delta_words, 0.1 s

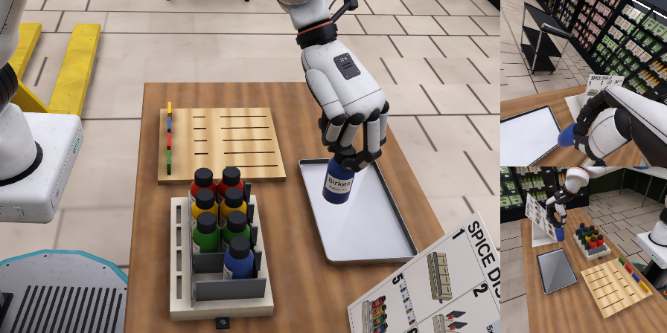R 197 553 700, 2 100 1, 62 0 -79, 25, tips 21 44 176, 33 91 178, 9 90 177, -14 61 79, -31 59 72. Base. Camera 1644, 4 65 76, 100 -6 0

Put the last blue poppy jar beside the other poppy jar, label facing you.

R left 28 up 10 near 17 tipnear 1 cw 9 tipleft 1 close 15t502524493i498488497m500488495r499500500l501500500
